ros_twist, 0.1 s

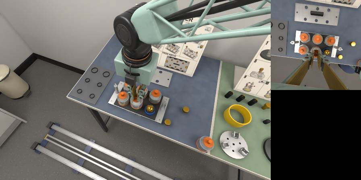R 829 -311 125, -1 0 -100, -100 0 1, 15. Base. Camera 713 -27 680, 20 -47 -86, -92 -39 0

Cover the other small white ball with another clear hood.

twist: {linear: {x: 0.000, y: -0.003, z: -0.013}, angular: {x: 0.00, y: 0.00, z: 0.00}}
gripper: {position: 0.009}
cmd_vel: {linear: {x: 0.000, y: 0.000}, angular: {z: 0.00}}
